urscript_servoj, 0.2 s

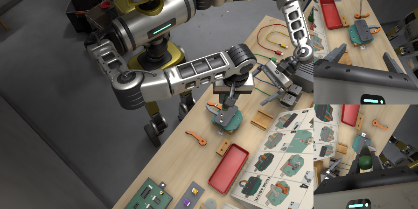R joints 105 3 -94 80 -73 90 -69, 423 55 241, -2 0 -100, -57 -82 1, 29. L joints 82 67 -101 92 -41 66 -94, 410 227 118, -13 -75 -65, -99 17 0, 110. Torso joints 465. Base. Camera 661 -258 881, -49 14 -86, 50 85 -15
servoj([1.8410, 0.0575, -1.6466, 1.3917, -1.2756, 1.5682, -1.2068]) # right
rq_move(187) # right
servoj([1.4248, 1.1620, -1.7591, 1.6087, -0.7142, 1.1477, -1.6391]) # left
rq_move(1) # left
set_torso([0.465])
set_base([0.000, 0.000, 0.0000])

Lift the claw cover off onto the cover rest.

servoj([1.8527, 0.0621, -1.6375, 1.3858, -1.2670, 1.5833, -1.2139]) # right
rq_move(255) # right
set_base([0.000, 0.000, 0.0001])
